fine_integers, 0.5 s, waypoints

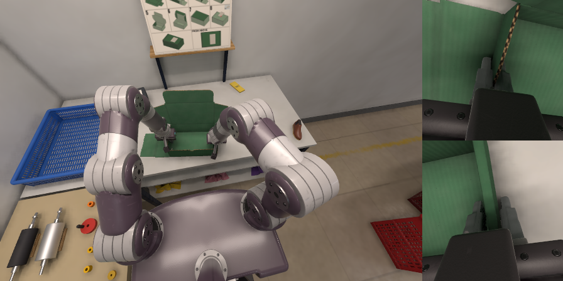R 452 -128 36, 43 -7 -90, -17 -99 0, 24. L 512 117 26, 27 -4 -96, -15 -99 0, 7. Base. Head -11 57. Camera 10 -14 751, 53 -11 -84, -20 -98 0
45238,-12835,3564,30175,-2564,6961,2408,51225,11679,2627,30865,-2376,4221,670,0,0,0,-1994,9990

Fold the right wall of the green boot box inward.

45109,-12869,2674,30071,-2519,6907,2388,51296,11777,2498,30898,-2357,4226,0,-7,-1,-2,-2000,9986
